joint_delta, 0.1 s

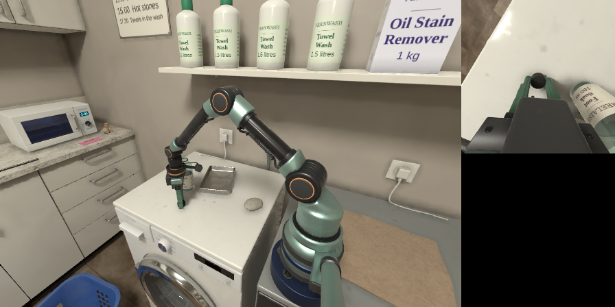R joints 6 49 86 45 -43, 480 -51 15, 1 0 -100, 61 -80 0, 30. Camera 23 379 537, 42 -79 -45, -88 -47 0

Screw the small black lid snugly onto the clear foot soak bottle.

R500488503509470470
